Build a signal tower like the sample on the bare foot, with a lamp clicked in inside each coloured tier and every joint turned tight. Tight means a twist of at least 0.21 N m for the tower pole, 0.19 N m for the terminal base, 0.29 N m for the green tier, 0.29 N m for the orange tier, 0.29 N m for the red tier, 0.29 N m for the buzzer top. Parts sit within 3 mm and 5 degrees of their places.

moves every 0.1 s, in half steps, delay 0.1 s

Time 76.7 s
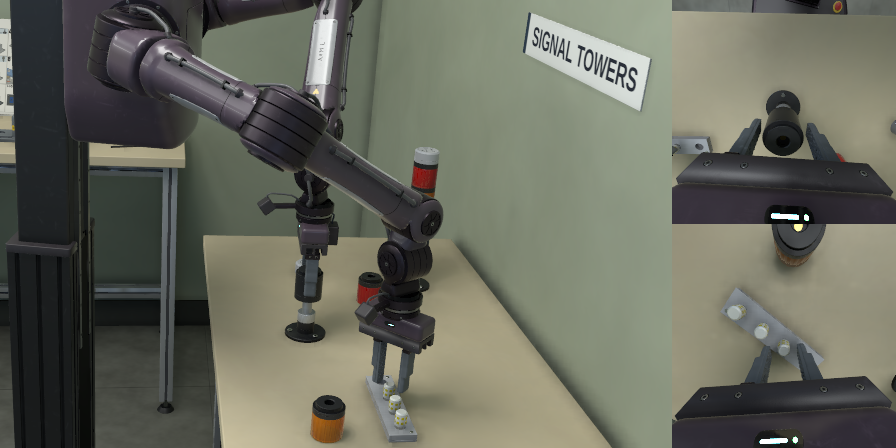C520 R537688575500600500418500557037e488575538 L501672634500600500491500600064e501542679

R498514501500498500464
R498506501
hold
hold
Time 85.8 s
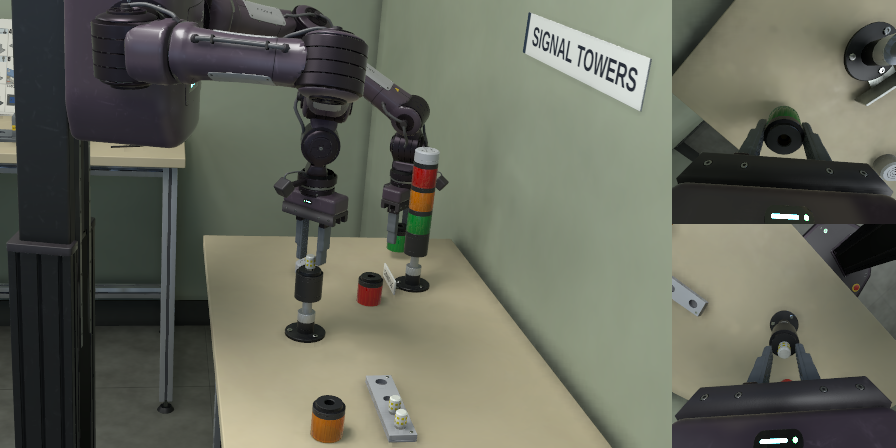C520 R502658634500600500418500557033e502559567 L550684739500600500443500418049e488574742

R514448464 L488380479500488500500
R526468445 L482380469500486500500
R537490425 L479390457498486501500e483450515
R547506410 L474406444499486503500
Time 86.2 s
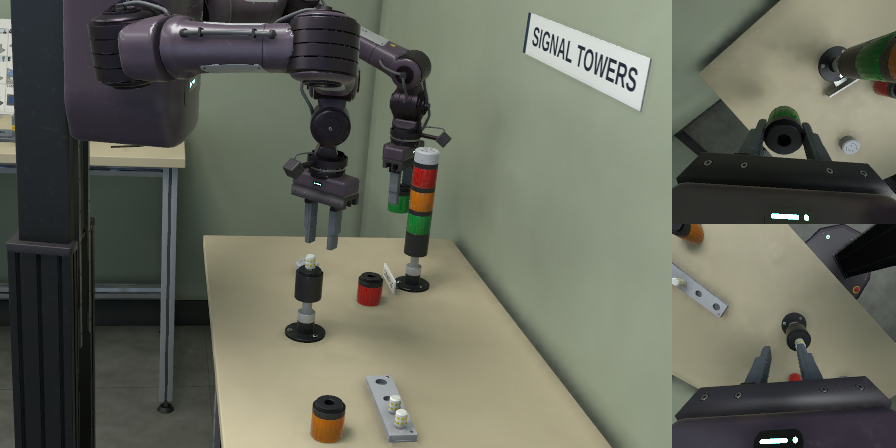C520 R506649625500600500418500557037e499552559 L548658734501600500451500413049e481562750

R550520401 L465426425501486502500e496462500
R551530398 L457444412501486502500e500464496
R551532398 L450464399500486500500e511468484
R551532398 L446480393498484501500e517478481
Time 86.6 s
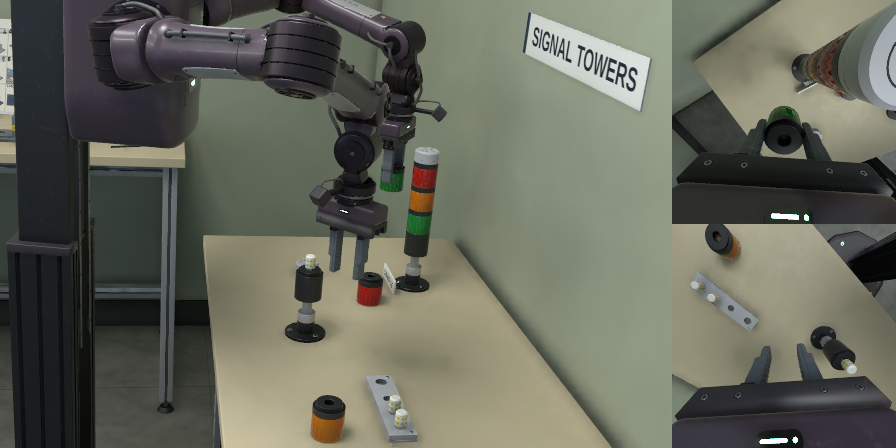C520 R518654603500600500418500557037e492552543 L540643717501600500461500408049e478552752

R551534398e475508466 L443490387498482501500e526486473
R552536400e480510474 L444494382498484501500e537482460
R551540402e488514484 L444496382500484500500e544484449
R546544408 L444494385500482500500
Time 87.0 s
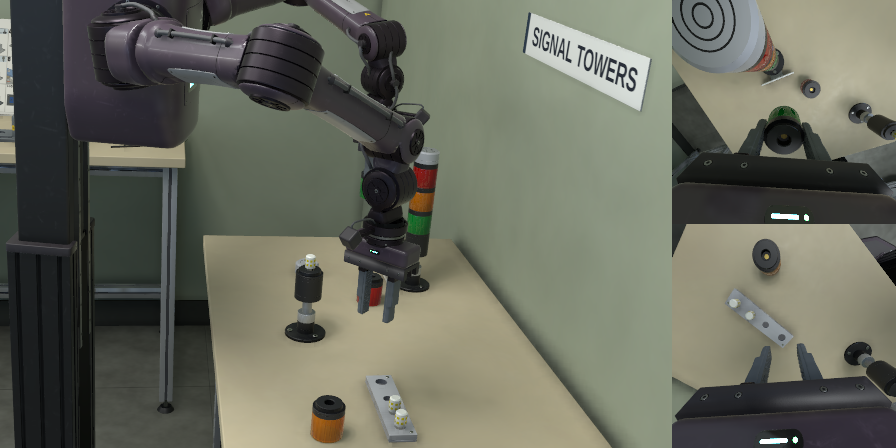C520 R530662581499600500418500557037e486555535 L528641692500600500473500404049e483547747

R535542426 L442494386498482501500e544484437
R525540448 L442494386498484501500e547478421
R515534470 L442494386500484500500
R505526485 L442496386500484500500e545500411
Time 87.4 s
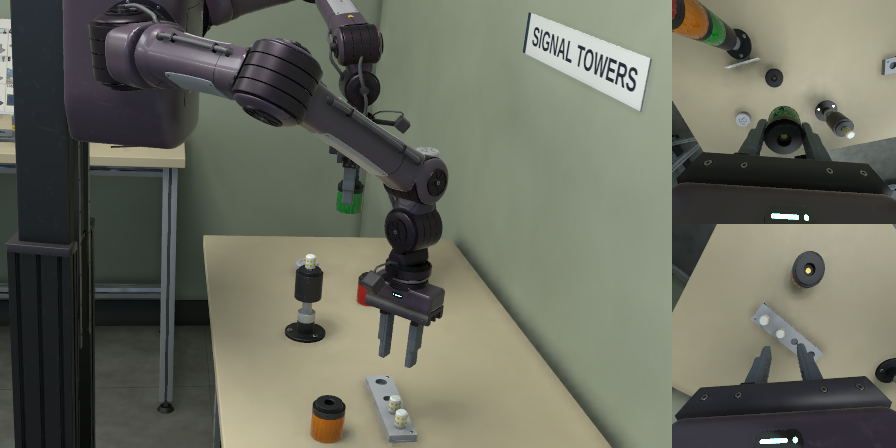C520 R538672566499600500418499557037e485559533 L516640666500600500486500401049e493544733

R501512497 L446502388498486501500e537488397
R498502501 L447508394498486501500e530494397
L454518411500488500500e524514411
L465526433500492500500e518524432
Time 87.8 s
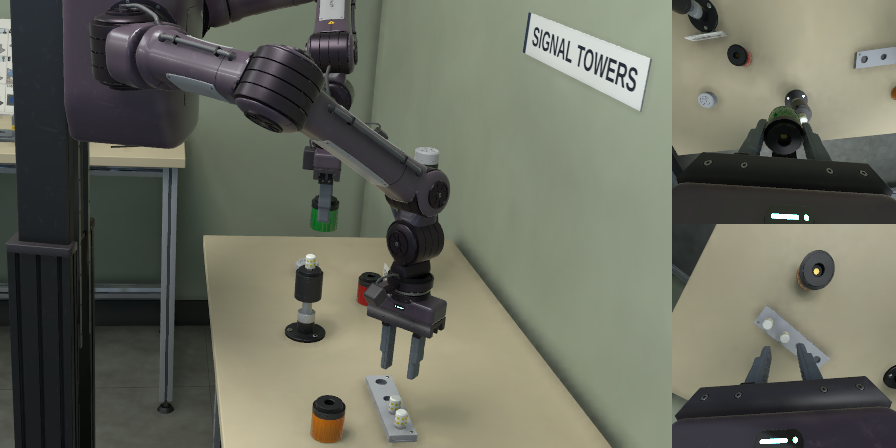C520 R538674564500600500418500557037e486561534 L505642641500600501497501400049e501542711

L480528463497496499500e509520460
L490526487e505518481
L496514498
L497504502
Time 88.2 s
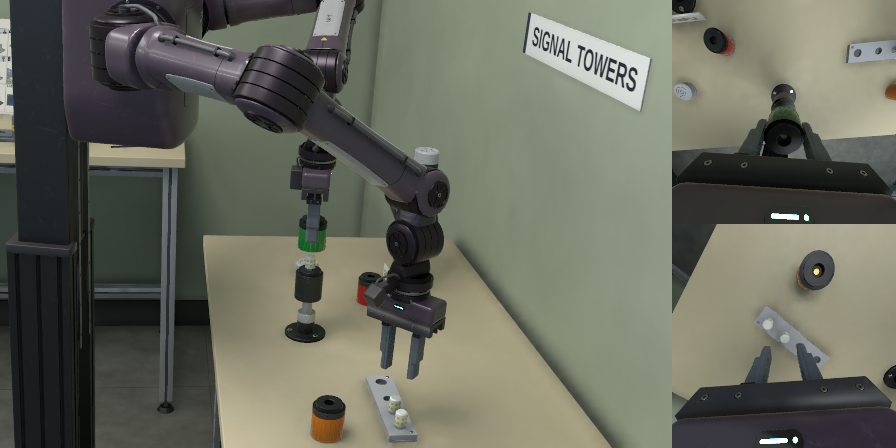C520 R538674565500600500418500557037e486561534 L501648633500600500499500400049e504547700

hold
hold
hold
hold
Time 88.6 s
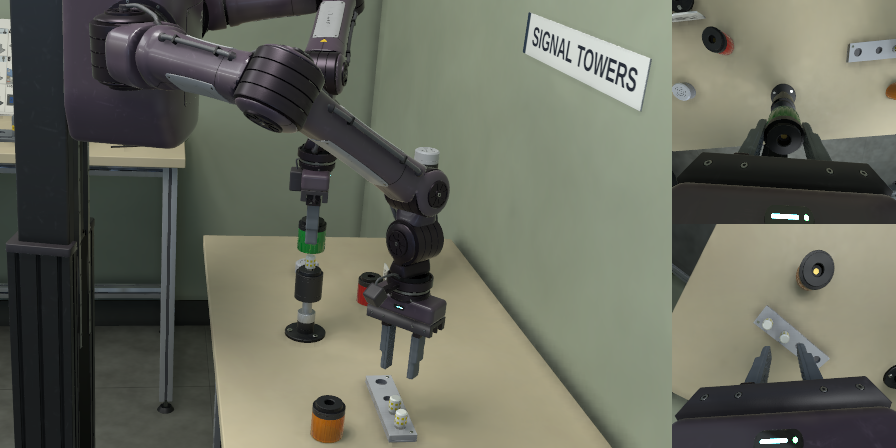C520 R538674564500600500418500557037e486561534 L501648633500600500499500400049e504547700

L500498504
R499496505 L500500507
hold
hold
hold
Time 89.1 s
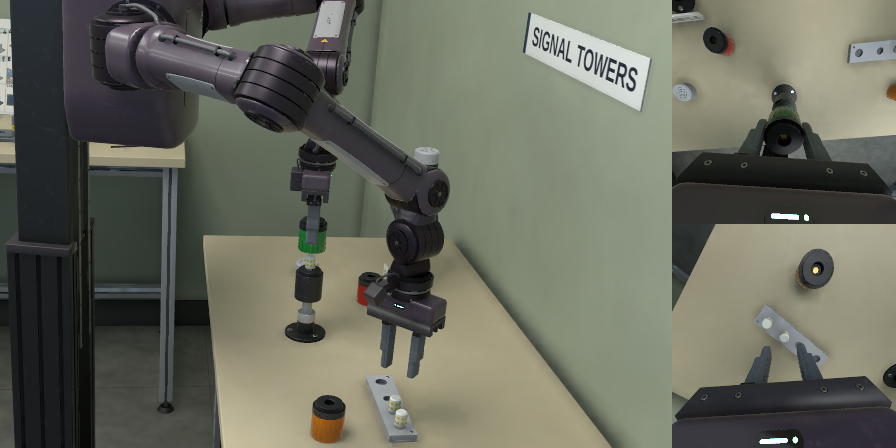C520 R538674565500600500418500557037e486561534 L501648634500600500499500400049e504547701

L498516501
L498534501
L498540501
L499536503
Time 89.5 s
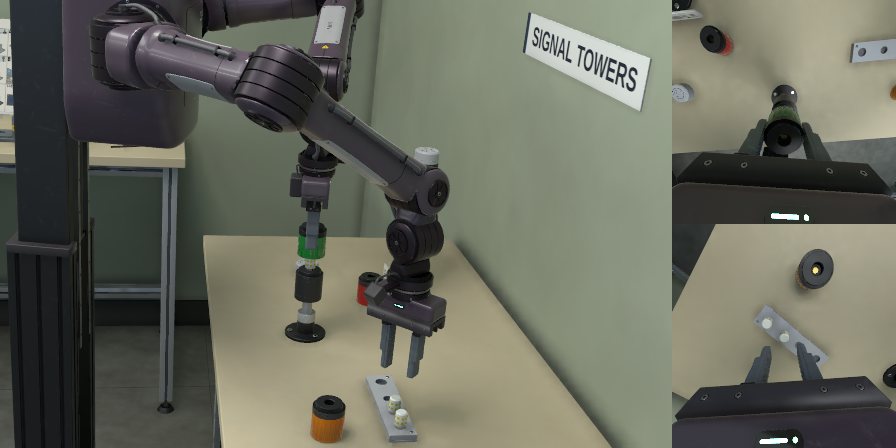C520 R538674565500600500418500557037e486561534 L501652634500600500499500400049e504549700

L498526504
L498514501
L498510501
L497508502500506500500
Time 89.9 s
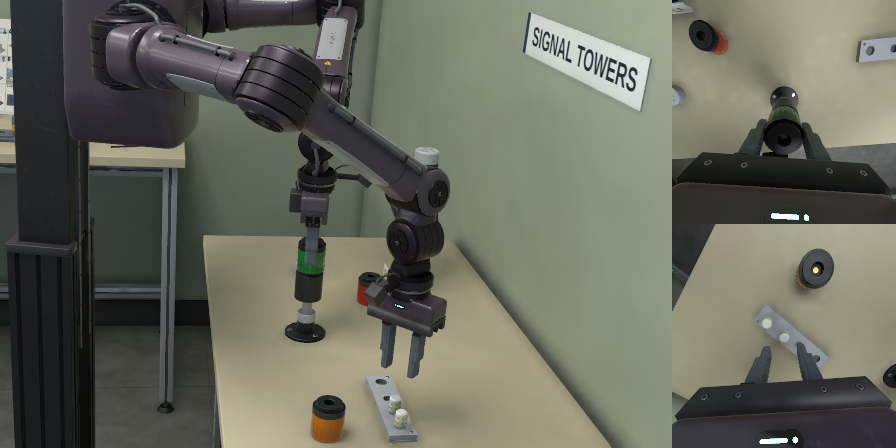C520 R538674565500600500418500557037e486561534 L501658634500600500499500400049e505553699

L499504503500542500500
L499504503500578500500
L499504503500594500500e497474483
L499504503500598500500
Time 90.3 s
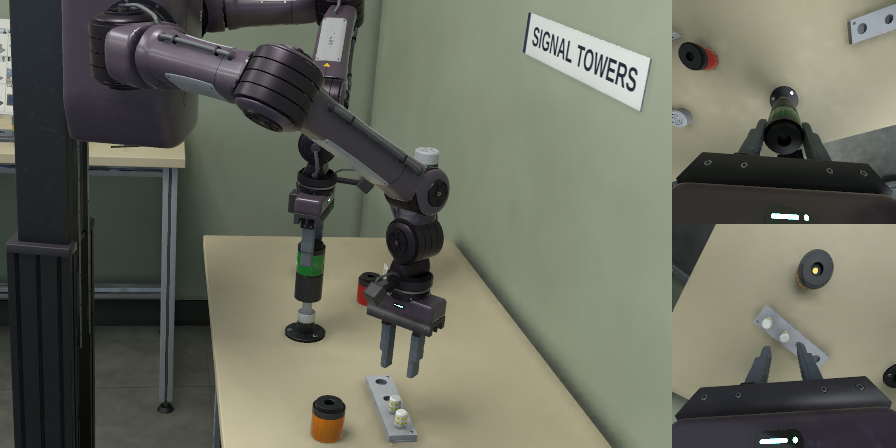C520 R538674565500600500418500557037e486561534 L501659634500600500469500405049e505552697

L499504503499598498500
L499504503500598500500e494470478
L498504501500598500500
L498504501499598498500
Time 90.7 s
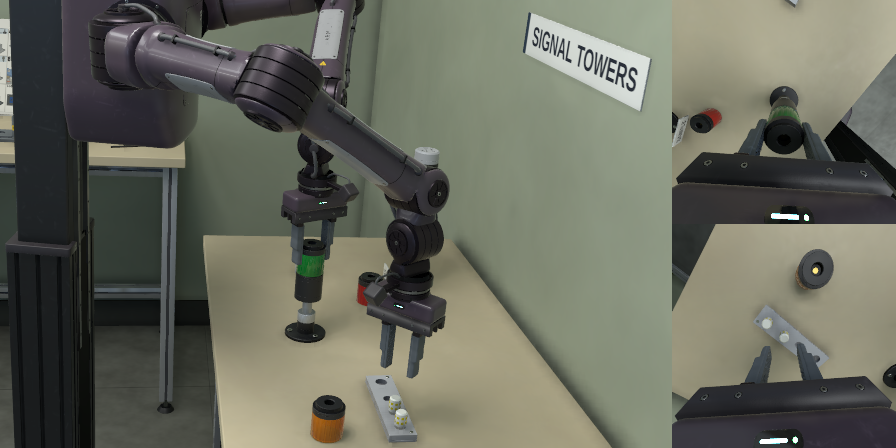C520 R538674565500600500418500557037e486561534 L501659634500600500413500451049e503545693

L498504501500598500500
L498502501500600500500
L497502502500600500500e487468475
L498502501500608500500
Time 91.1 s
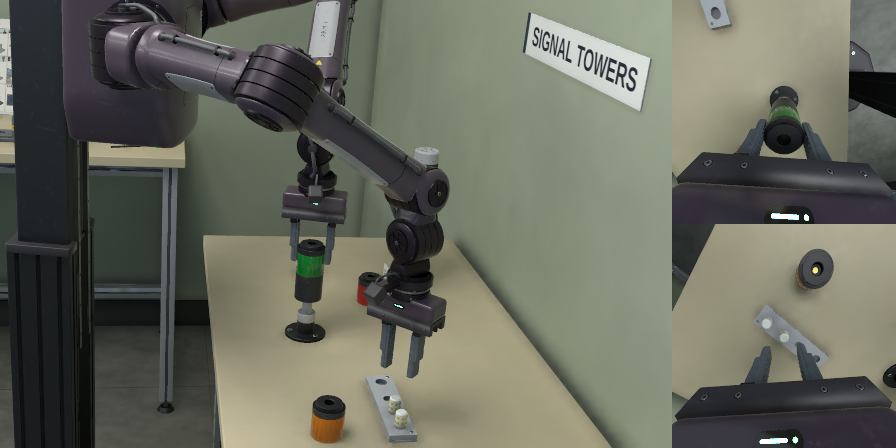C520 R538674565500600500418500557037e486561534 L501660634500600500401500517049e502539689

L497502502500588500500
L496502500500568500500
L497502502500546500500
L498502504500526500500
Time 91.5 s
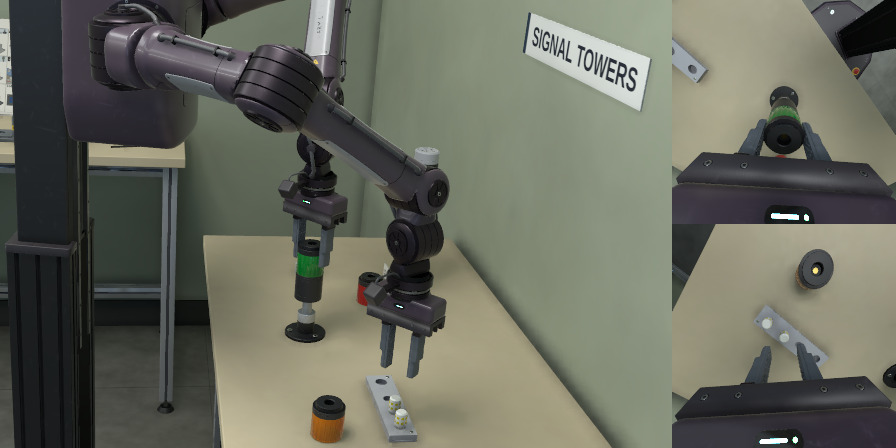C520 R538674565500600500418500557037e486561534 L501660634500600500425500566049e499534685

hold
hold
R498512501
R498528501 L496502500500508500515
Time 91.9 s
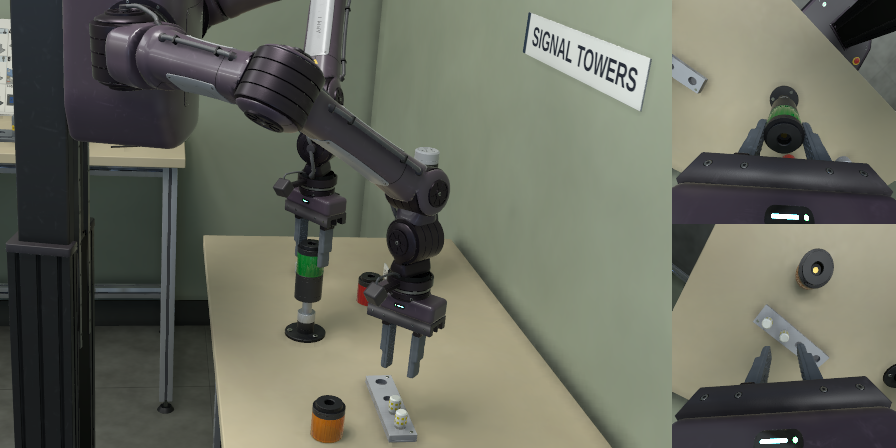C520 R538674565500600500418500557037e486561534 L502660634500600500431500572049e499533684

R497542502e510536513
R497552502e508546514
R497550502
R498542501
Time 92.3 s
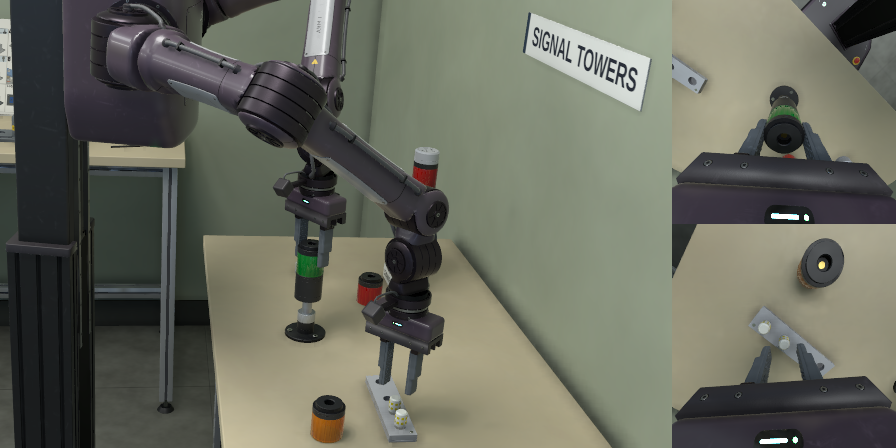C520 R538683565499600500418500557037e487567536 L502660634500600500431500572049e499533684

R498528501 L497500502500504500500
R497518502500500500464
R498506501
hold
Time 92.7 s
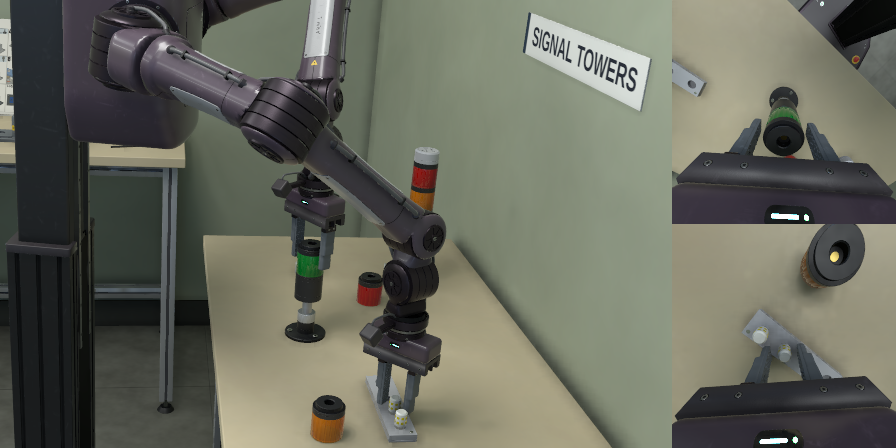C520 R538691565500600500418500557037e488572538 L501660634500600500433500574064e499533684

R499498503
hold
hold
hold
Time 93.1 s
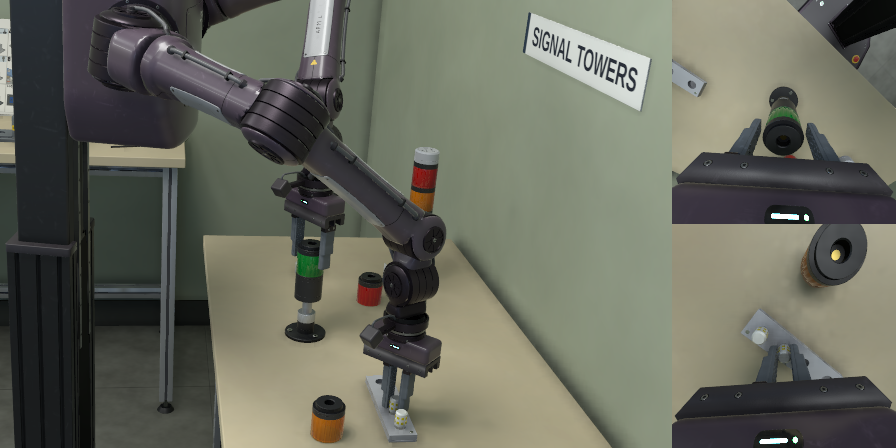C520 R538691565499600500418500557017e488572539 L501660634500600500433500574064e499533684

hold
R497480502 L498476501500500500503
R495456503 L499454503500498500504
R491432512 L501442509500488500500
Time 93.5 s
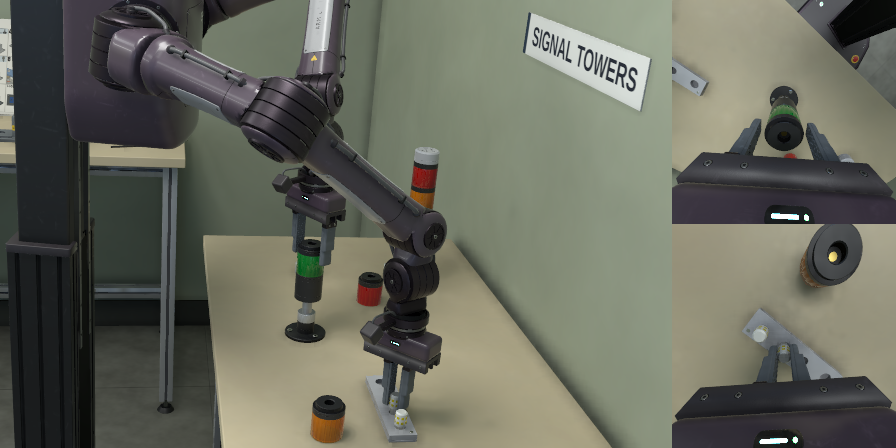C520 R538688565500600500418500557017e488571538 L502656634500600500433500574064e499532684

R484418528e488456484 L506444515500476500500
R473416549500500500500e494456490 L518460531500468500500
R464424565 L532480546500464500500
R458430578 L546504561500452500500e511522558
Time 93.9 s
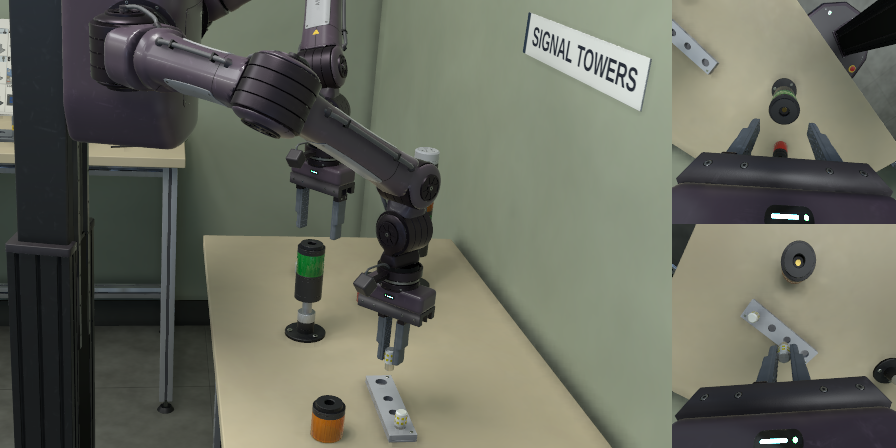C520 R534671573500600500418500557017e485562533 L505646639500600500420500560068e496525692

R454436587 L555524574500440500500e523556582
R450442592 L561544584500428500500e521574587
R448446596 L566556589500422500500e513584585
R448446596 L564562588500422500500e506586573
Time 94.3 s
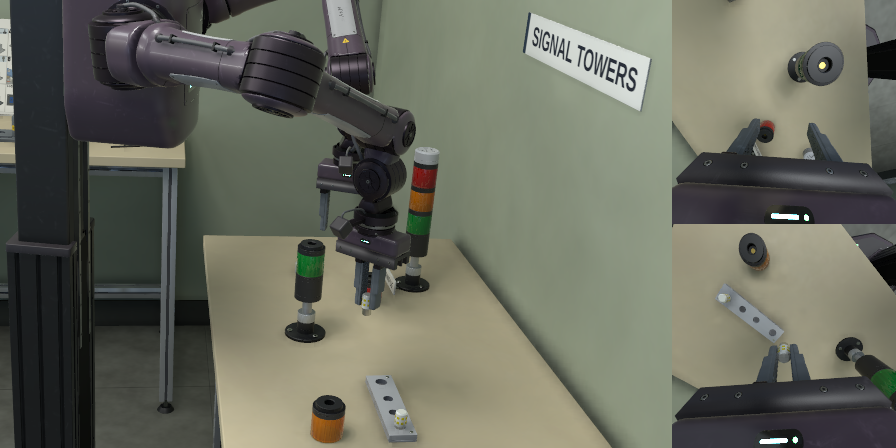C520 R524657592500600500418500557017e487557535 L518653655500600500401500514068e499535709

R447446594e531476549 L560566585502424499500e501586560
R447448594e533460564 L548564569501440497500
R448450596e531448572 L537558550501456497500
R447456592e527452577 L522544529499476498500
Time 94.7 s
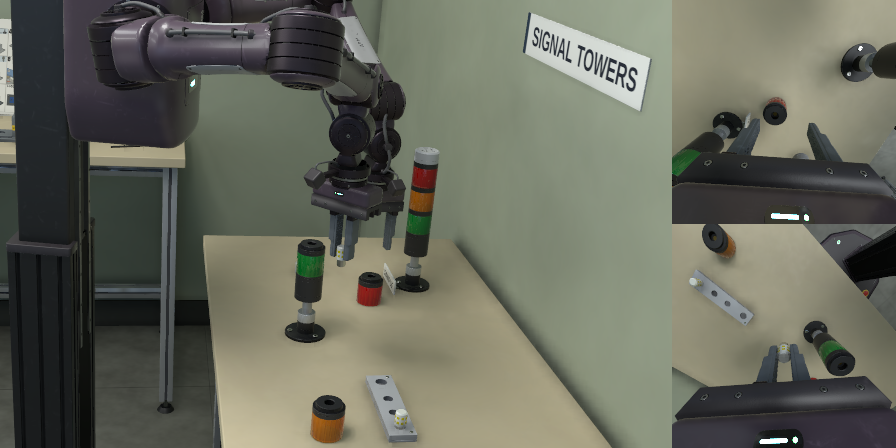C520 R513646613500600500418500557017e493550546 L530668672499600500407499464068e499552723

R449464586e524470576 L510530513e499528498
R458480574 L502514503e501522495
R468498556e517506553 Le500510496
R482512532
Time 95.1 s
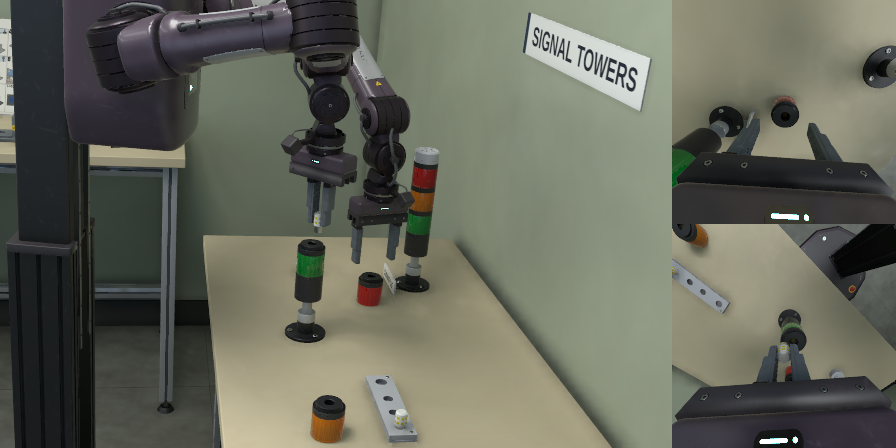C520 R503640631500600500418500557017e498543561 L532674675500600500410500457068e499558724

R491518512
R494514501
R499502498
hold
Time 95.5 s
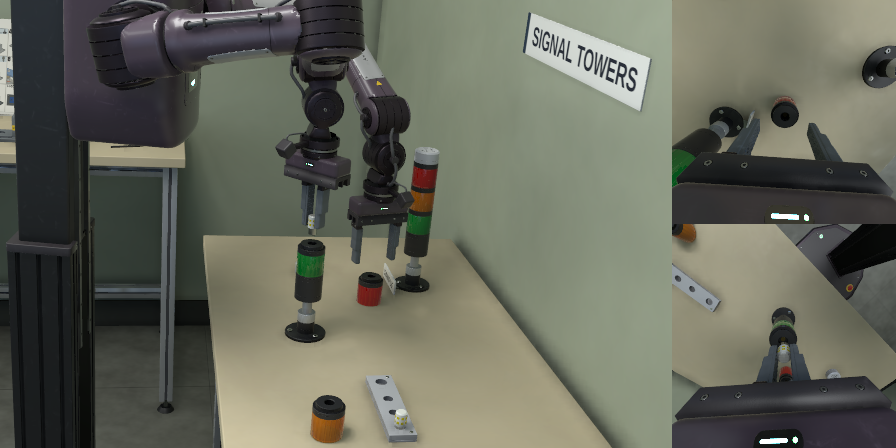C520 R501643634500600500418500557017e500545566 L533674675500600499409500458068e499558724

hold
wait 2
R498500497 L498498497
hold
L498498497
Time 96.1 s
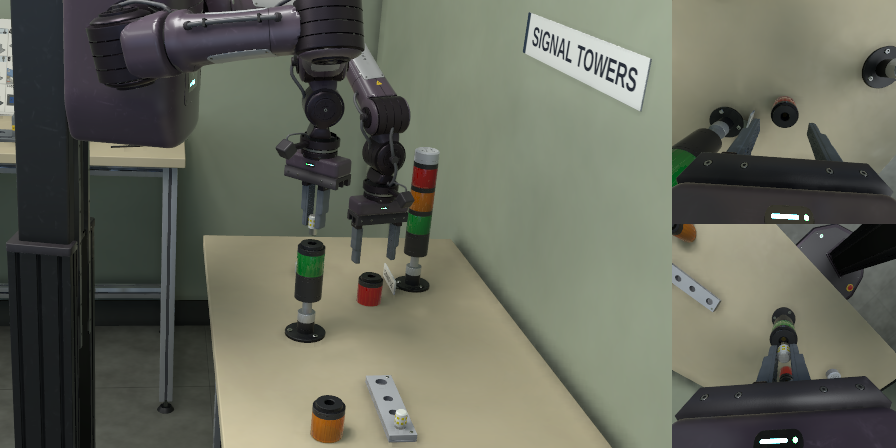C520 R501643634500600500418500557017e500545566 L533674675500600499409500458068e499558724

hold
hold
hold
R497512499
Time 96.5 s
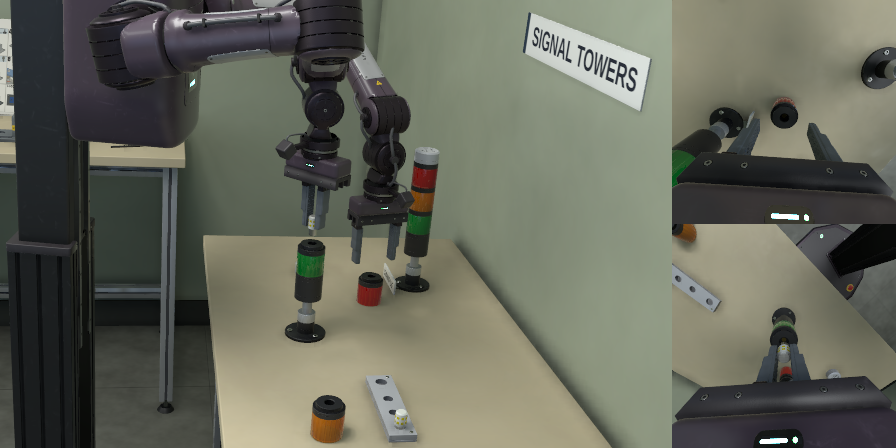C520 R501643634500600500418500557017e500545566 L533674675500600499409500458068e499558724

R497524499
R499522498
R499514498
R497510499
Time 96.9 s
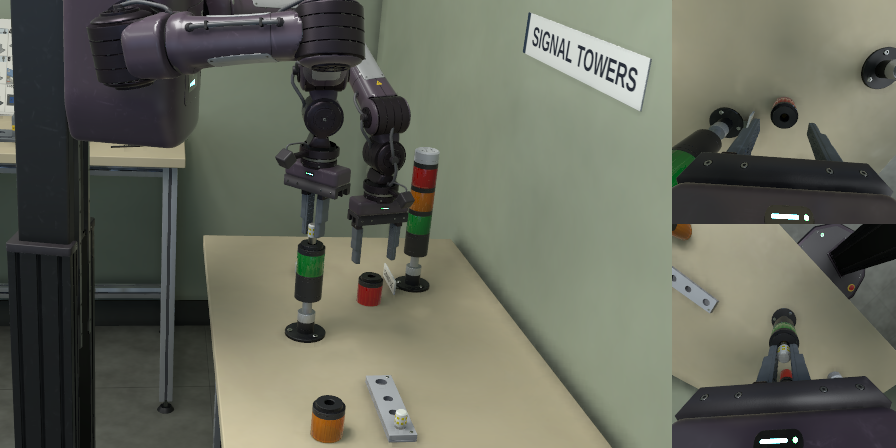C520 R501647634500600500418500557017e500548567 L533674675500600499409500458068e499558724

R497510499
R497510499
R497510499
R497512499
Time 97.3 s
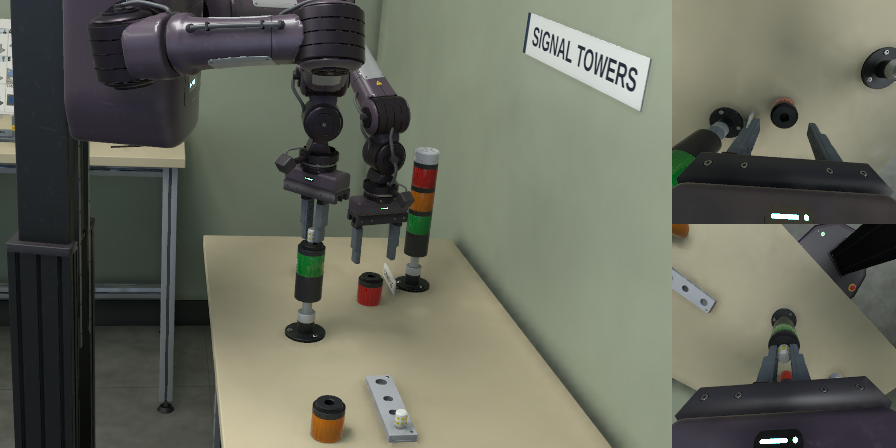C520 R501649634500600500418500557017e501549567 L532673675500600499409500458068e499558724

R497518499 L499500498
hold
hold
hold
R499508498
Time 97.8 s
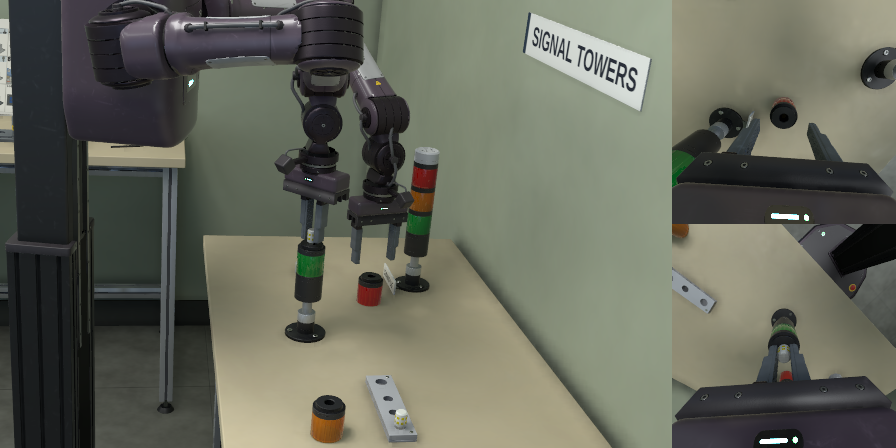C520 R501649634500600500418500557017e501549567 L532674674500600499409500458068e499559724

R499502498500500500516
R497500499
hold
hold
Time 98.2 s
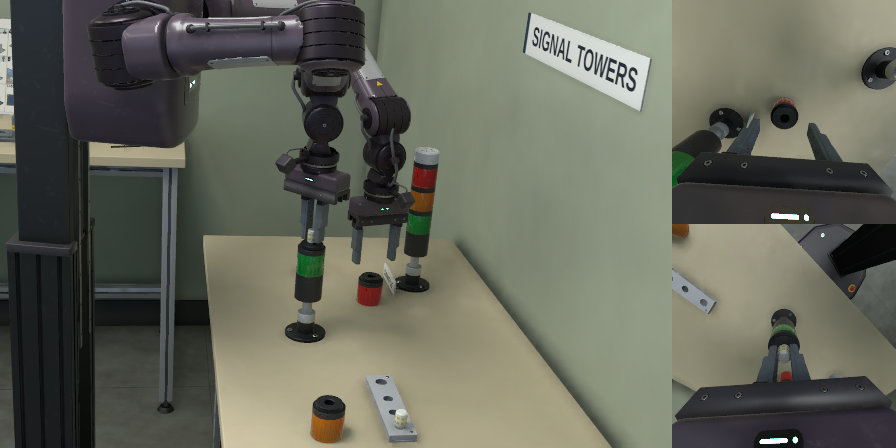C520 R501649634499600500418500557017e501549567 L533674674500600499409500458068e499559724

hold
hold
R499496498
R499484498
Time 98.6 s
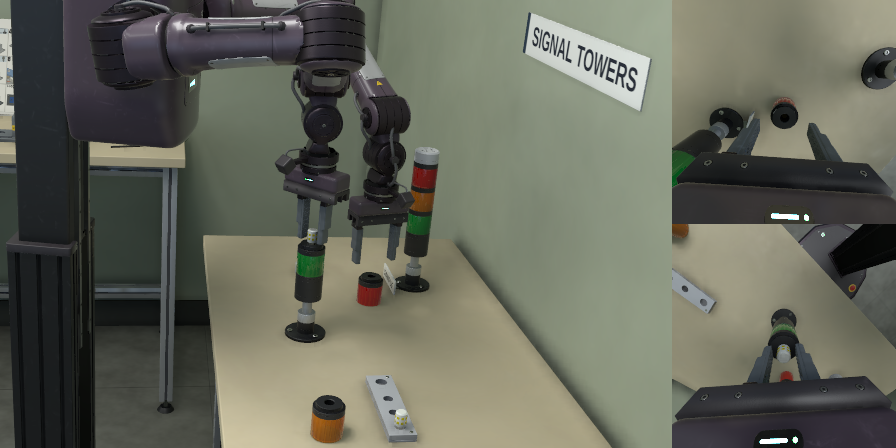C520 R501649634500600500418500557033e501549567 L533674675500600499409500458068e499558724

R498470497500498500536
R497452488500488500500e489466486
R499442475500478500500
R504456451500470500500
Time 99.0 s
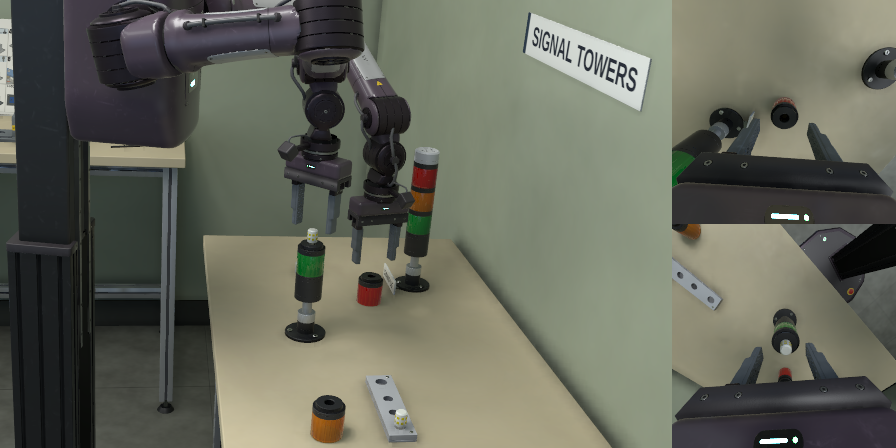C520 R502641632500600500414500552068e499545565 L533674675500600499409500458068e499558724

R507480429500464500500
R511506405500456500500
R513528388500446500500e457502412
R512540383500438500500e452508415
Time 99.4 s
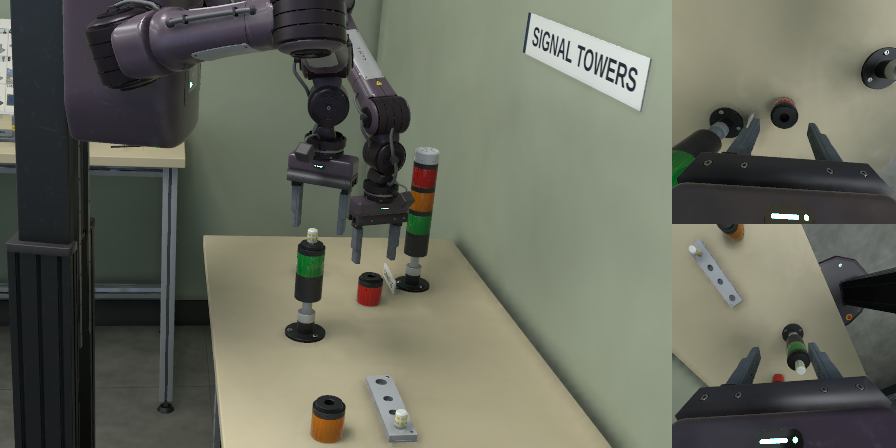C520 R504639615500600500403500523069e493541551 L533674675500600499409500458068e499558724

R511546384500434500500e449514421
R512548386500434500500e445528423
R514548385499432498500e440550422
R512550383499432498500e434562427
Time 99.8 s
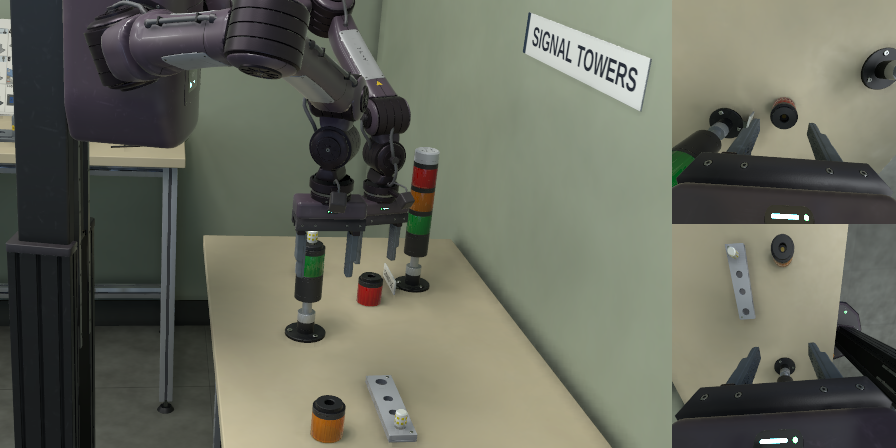C520 R507650589500600501404500474069e481544532 L533674674500600499409500458068e499558724

R512552383499436498500e437554444
R513554388499438498500e441548456
R512554398499442498500e454544469
R508554416497454499500e470536481
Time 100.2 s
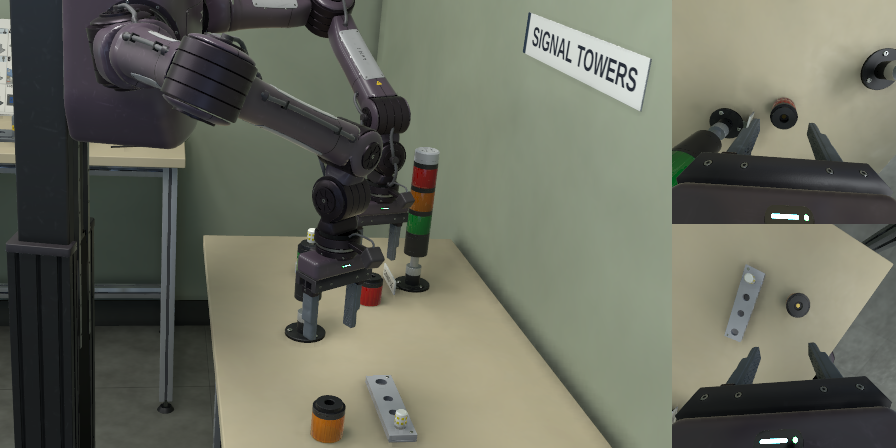C520 R511662563500600501427500432069e466556518 L533673674500600500409500458068e499558724

R507552438499466498500
R504542463500482500500
R500528484
R498512497
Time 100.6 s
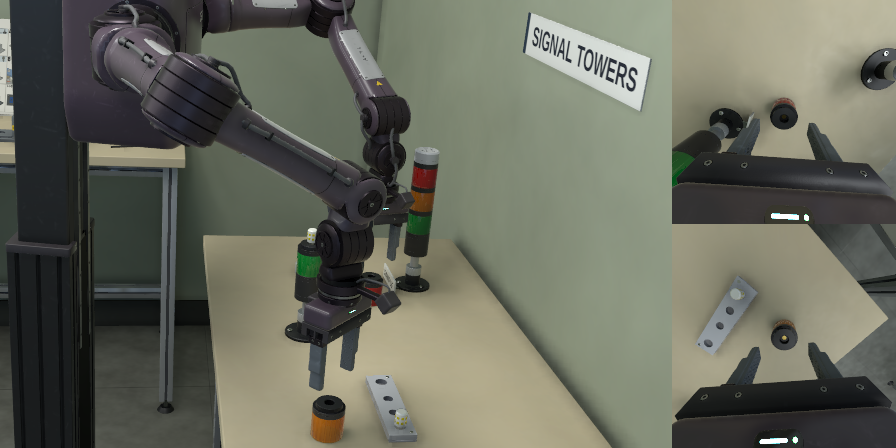C520 R512673551499600500443500418069e461562515 L533674674500600500409500458068e499559724

R498502501499500498500
R499498503
hold
hold
hold
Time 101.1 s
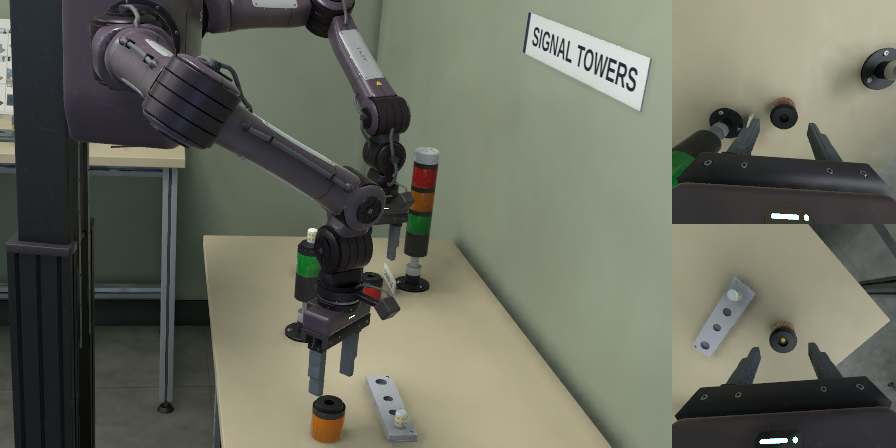C520 R512674551500600500443500418069e461563515 L533674674500600500409500458068e499559724

R499496503
R499496505
hold
hold
hold
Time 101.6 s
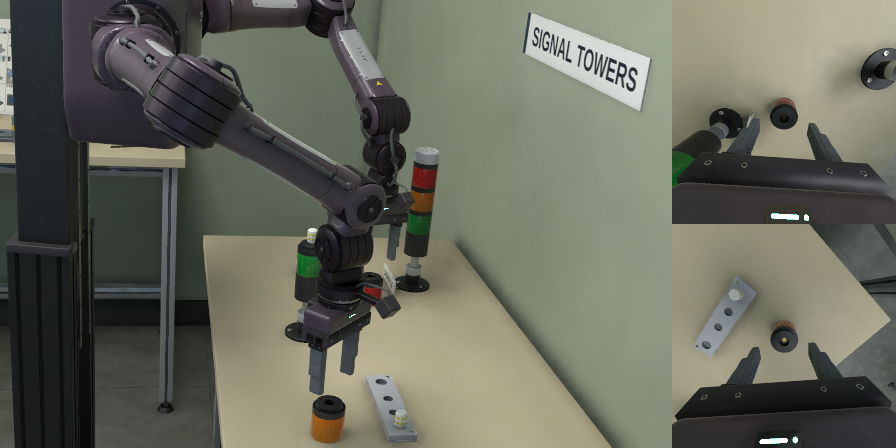C520 R512674551500600500443500418069e462563515 L533674674500600500409500458068e499559724

R498512501
R498528501
R497544502
R497552502e519528512
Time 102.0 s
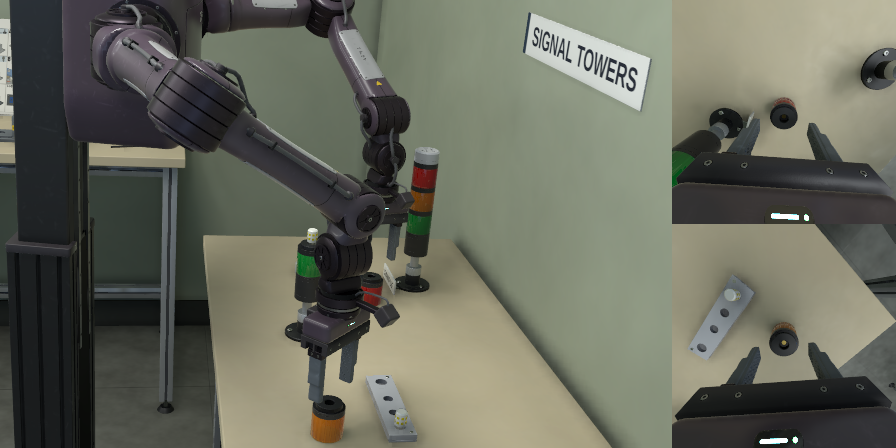C520 R512678551500600500443500418069e463564516 L533674674500600500409500458068e499559724

R498548501e517534513
R498540501e517526513
R498528501
R498518501500500500460
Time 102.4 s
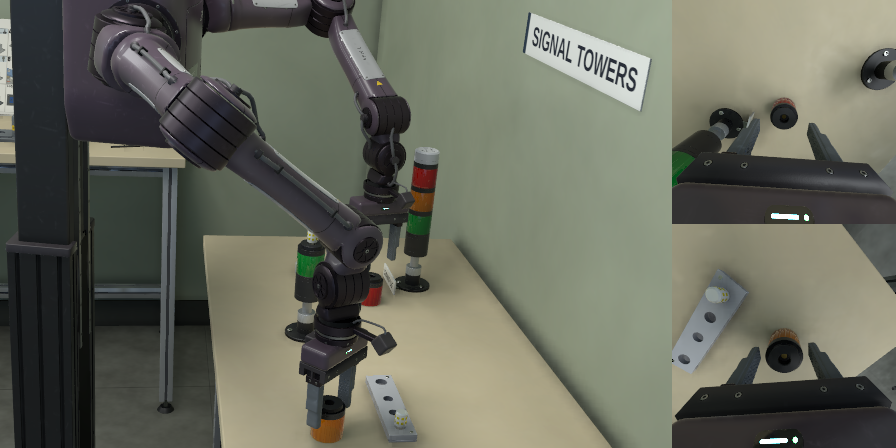C520 R512689551500600500443500418069e466570518 L533674674500600500409500458068e499558724

R497508502500500500460
R498502501499500498460
hold
R498498501500500500460
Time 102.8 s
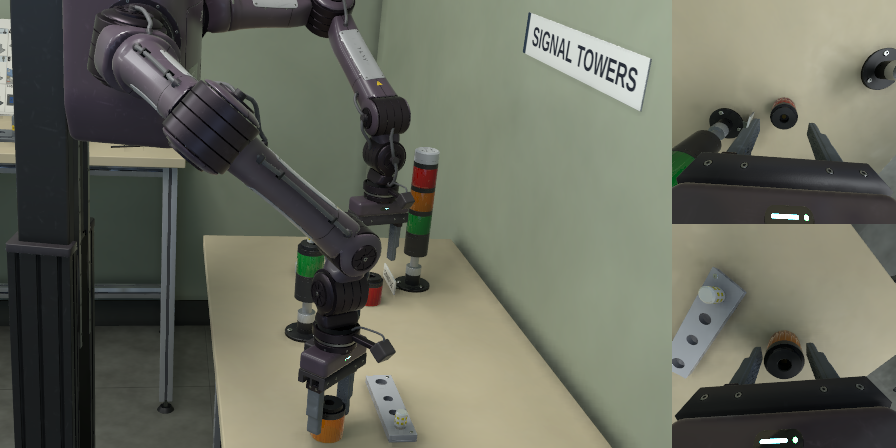C520 R512691551500600500443500418056e467571519 L533674674500600500409500458068e499558724

R498498501500500500460
R498498501500500500490
R498498501500500500490
R498498501500500500490
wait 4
R498476504
R497450506500496500500
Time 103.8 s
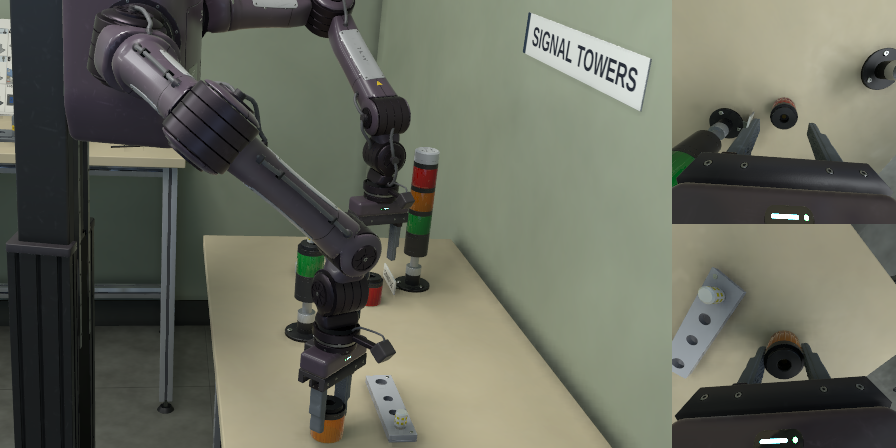C520 R512691551500600500443500418049e467571519 L533674674500600500409500458068e499558724

R496428516500478500500
R493416532500456500500
R492412558500440500500
R488416579498428501500e528468512
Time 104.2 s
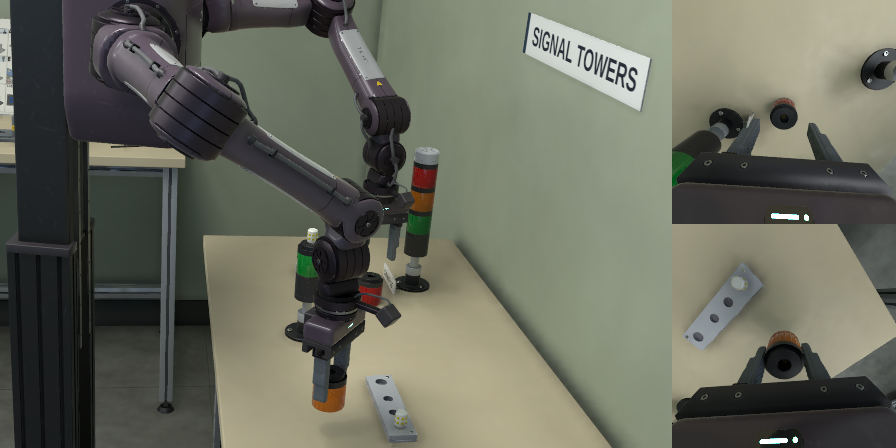C520 R512676555500600500458500409049e463565516 L533674674500600500409500458068e499558724

R485422597498416501500e546468526
R486430606500410500500e553468534
R483436610501408502500
R482436611499408503500
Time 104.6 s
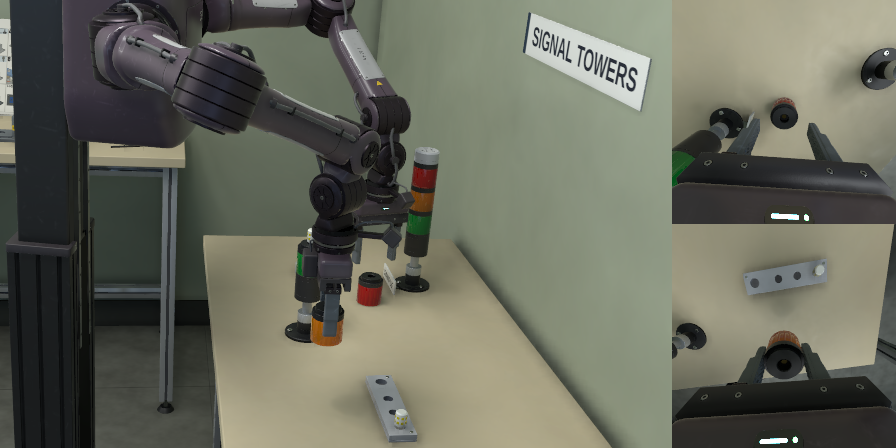C520 R509659575501600500519500402049e470558520 L533674674500600500409500458068e499559724

R484436614500406500500
R484440614500406500500e568446580
R483440612500408500500e562432593
R484440611500412500500e550442593
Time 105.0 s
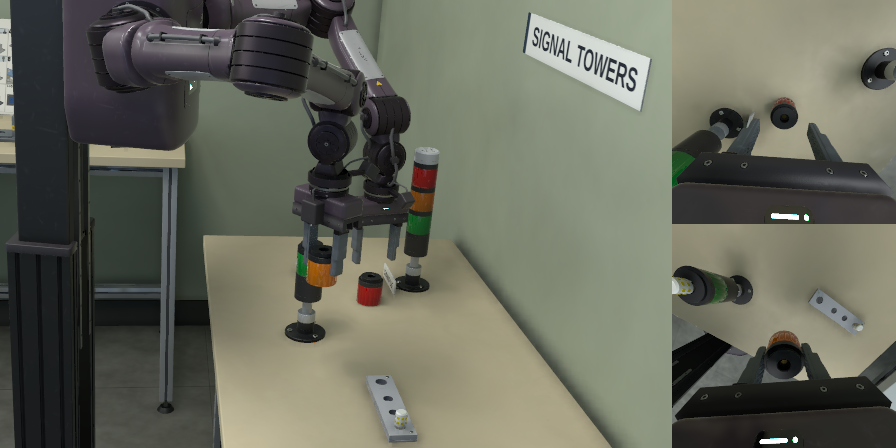C520 R506646599500600500580500439049e485549535 L533674674500600500409500458068e499559724

R483446610501418502500e542458594
R483454605501428502500
R487472589502444499500
R489492567502462499500
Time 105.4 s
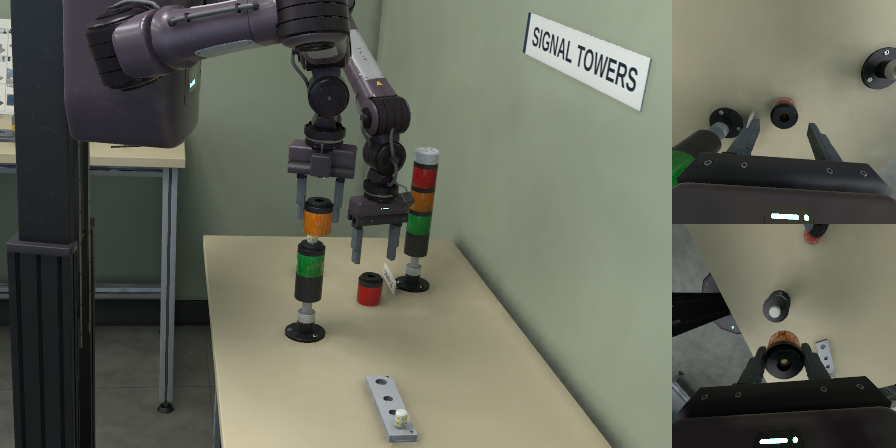C520 R503634624500600500600500499049e494538556 L533674674500600499409500458068e499558724

R493508539500480500500
R496518516
R498514504
hold
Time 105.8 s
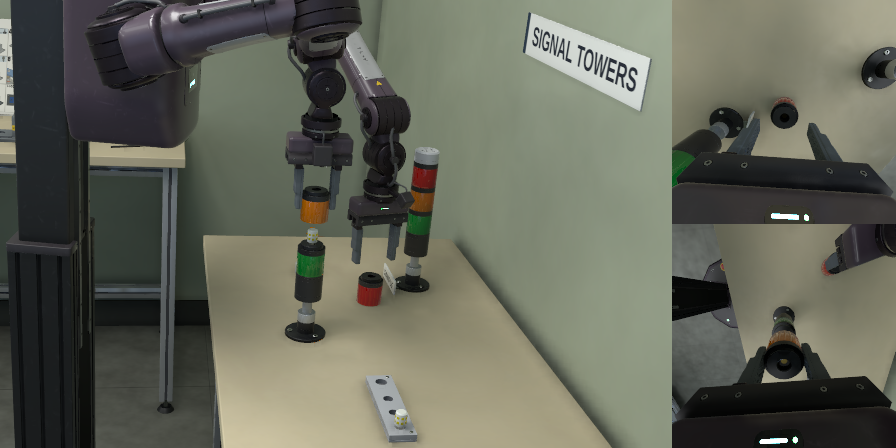C520 R501635634500600499598500517049e498538566 L533674675500600499409500458068e499559724

hold
hold
hold
hold
R498498497
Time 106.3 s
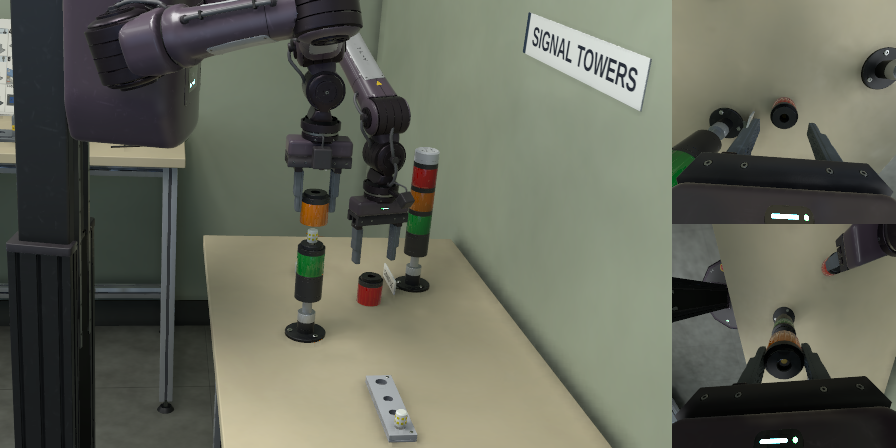C520 R501636634500600500599500517049e498538566 L533674674500600499409500458068e499558724

R497500495
hold
hold
hold
R497516499
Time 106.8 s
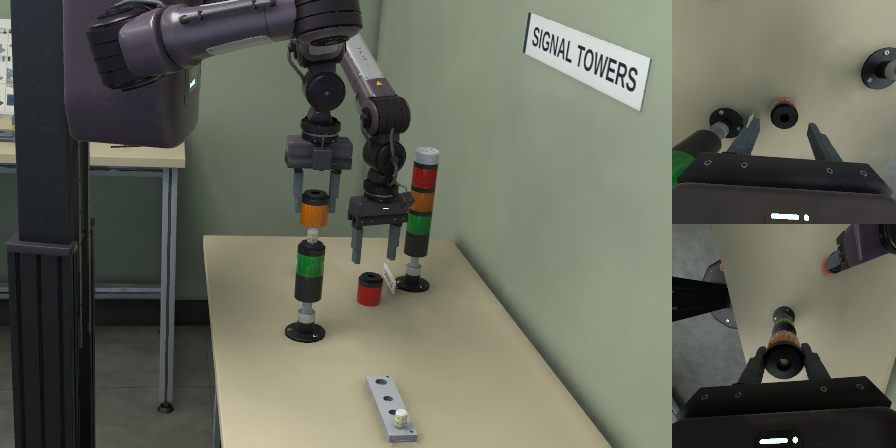C520 R501636634500600500599500517049e498539566 L533674674500600499409500458068e499558724

R498532501
R498538501
R497538499
R497526499
